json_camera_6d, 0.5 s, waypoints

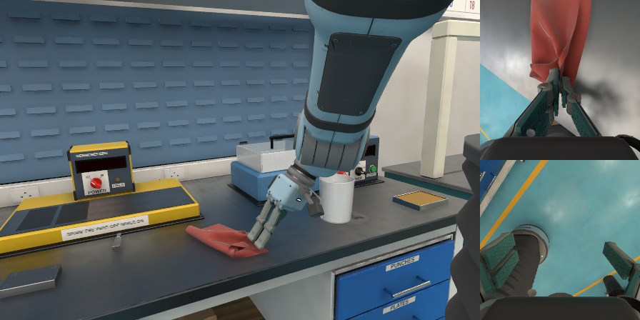R 836 -26 415, 4 98 21, 93 4 -37, 120. L 44 171 676, -53 84 13, 62 28 74, 2. Camera 339, -4 -98 -21
{"right": {"position": [0.836, -0.026, 0.415], "rotation": [0.372, -0.209, 0.905, 0.928, 0.043, -0.371], "gripper": 0.120}, "left": {"position": [0.044, 0.171, 0.676], "rotation": [-0.580, -0.475, 0.662, 0.617, 0.275, 0.738], "gripper": 0.002}}

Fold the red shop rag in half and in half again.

{"right": {"position": [0.836, -0.026, 0.415], "rotation": [0.372, -0.209, 0.905, 0.928, 0.043, -0.371], "gripper": 0.120}, "left": {"position": [0.046, 0.163, 0.663], "rotation": [-0.577, -0.473, 0.666, 0.617, 0.281, 0.735], "gripper": 0.026}}
